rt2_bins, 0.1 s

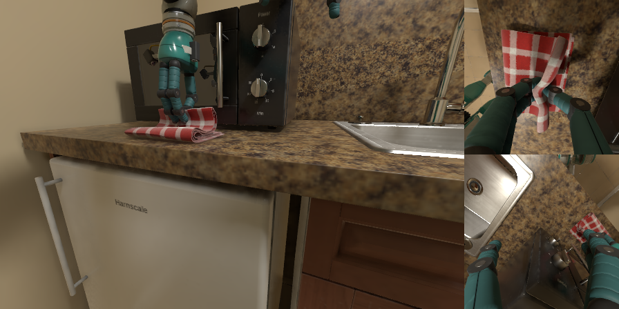R 481 -300 1149, 0 0 -100, 0 100 0, 126, tips 0 -75 146, 12 74 147, -12 74 147. L 576 -89 952, -6 5 -100, 71 -70 -8, 0, tips 0 9 147, 12 -5 147, -12 -6 147. Camera 183 -37 970, 89 -38 -26, -39 -92 0

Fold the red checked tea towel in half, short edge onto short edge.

0 128 128 128 128 128 128 0 128 128 128 128 128 128 128 128 128 128 127 127 128 129 127 255 128 128 128 128 128 128 128 128 128
